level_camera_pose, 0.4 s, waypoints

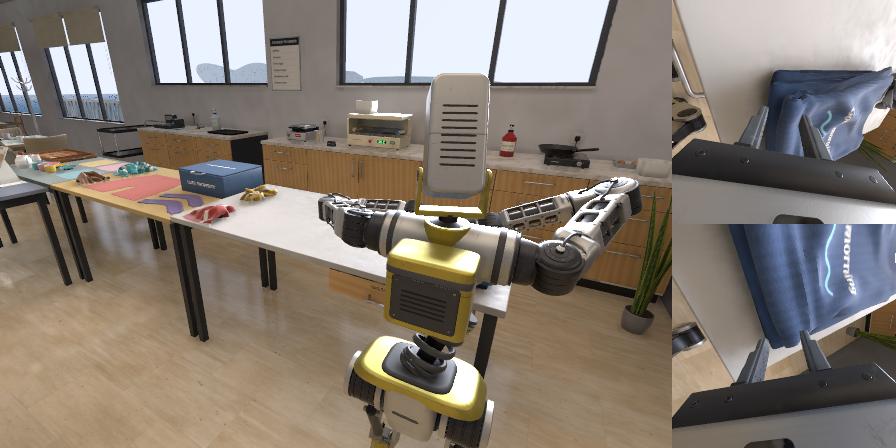R 489 544 979, 24 88 41, 44 -48 76, 44. L 311 544 1081, 31 88 36, 58 -47 66, 44. Base. Camera 1448, 0 37 93, 100 -1 0
R622636495524588541544452576044 L578636520531588536558453566044 B500500500

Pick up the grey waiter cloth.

R621620492524588541544453576049 L577620518537588529569453555049
